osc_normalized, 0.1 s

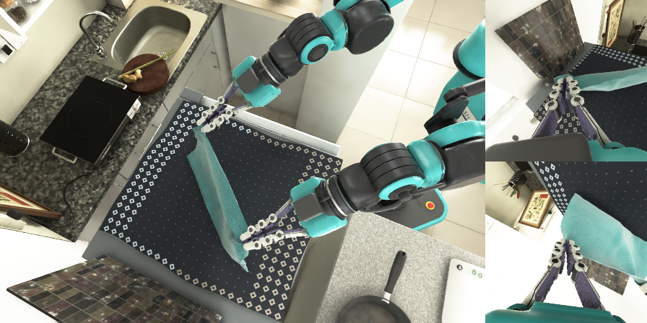R 881 -160 1480, 84 4 -53, -20 95 -25, 3. L 878 97 1483, 84 1 -54, 0 -100 0, 3. Camera 888 166 2041, -7 -36 -93, -94 35 -6

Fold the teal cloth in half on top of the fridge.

[-0.070, 0.000, -0.069, 0.002, 0.047, 0.001, 1.00, -0.067, -0.002, -0.069, 0.001, 0.053, 0.000, 1.00]
